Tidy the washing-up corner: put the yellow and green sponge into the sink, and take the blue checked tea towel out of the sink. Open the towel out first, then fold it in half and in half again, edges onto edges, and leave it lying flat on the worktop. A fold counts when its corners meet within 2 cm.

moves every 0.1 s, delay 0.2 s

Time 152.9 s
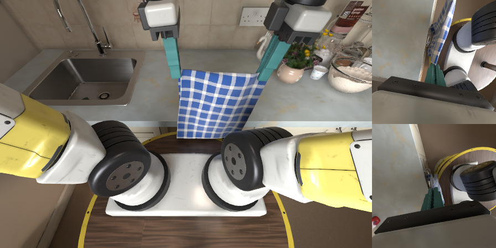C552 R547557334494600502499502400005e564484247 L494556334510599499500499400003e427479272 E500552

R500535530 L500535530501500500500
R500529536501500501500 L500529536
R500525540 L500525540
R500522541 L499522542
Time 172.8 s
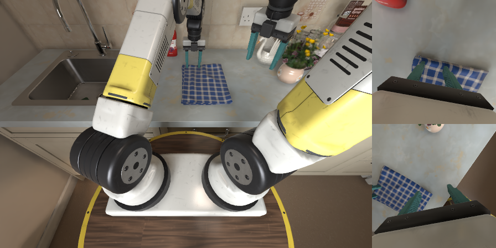C553 R567569379510599510570500429080e559474288 L510615448500600500600500500056e487519367 E500552

hold
L497491498
L497479498499500500505
L495465496
L490459492500500500509
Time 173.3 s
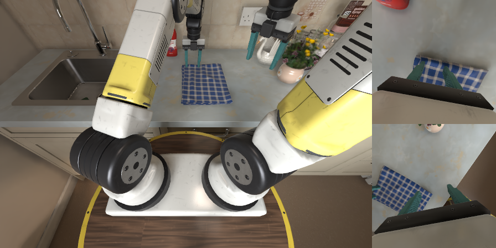C553 R567569379510599510570500429080e559474288 L509611448500600500600500500056e486518366 E500552

L482464482
L475473474500500500508
L470478470e485467474
L468481468500500500504
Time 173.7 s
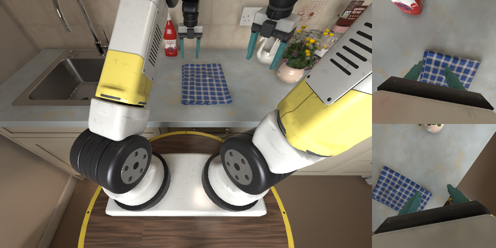C553 R567569379510599510570500429080e559474288 L502597441500600500600500500070e481505358 E500552

L468483468
L468483468499500500505
L468483468
L468483468
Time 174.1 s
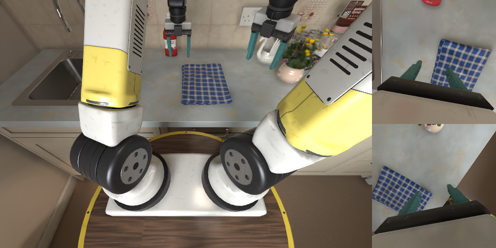C553 R567569379510599510570500429080e559474288 L488589428500600500600500500079e473492346 E500552

L469483468
L469483467
L468483467
L468483468
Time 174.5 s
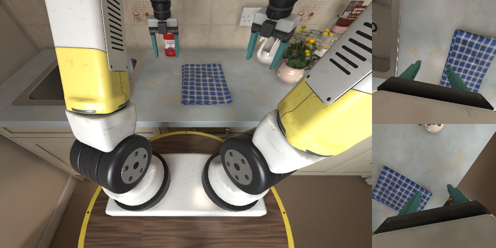C553 R567569379510599510570500429080e559474288 L475582414500600500600500500079e463482332 E500552

L469483468
L471485470
L482491481
L494497493
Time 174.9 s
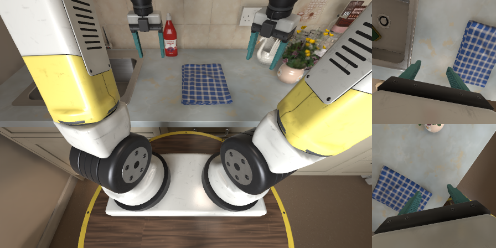C552 R567569379510599510570500429080e559474288 L462575401501600500600499500079e455477318 E500552

L500499499
hold
hold
hold
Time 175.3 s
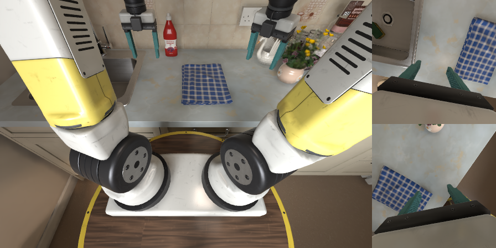C552 R567569379510599510570500429080e559474288 L460574400500600500600500500079e454476317 E500552

hold
hold
hold
hold
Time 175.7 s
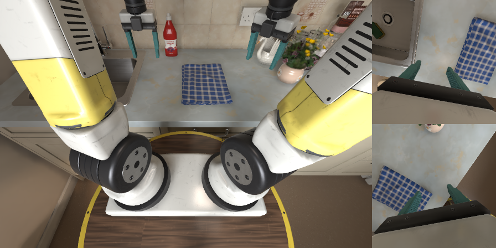C552 R567569379510599510570500429080e559474288 L460574400500600500600500500079e454476317 E500552

hold
hold
hold
hold
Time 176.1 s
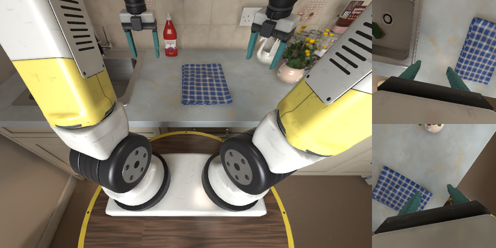C552 R567569379510599510570500429080e559474288 L460574400500600500600500500079e454476317 E500552

done
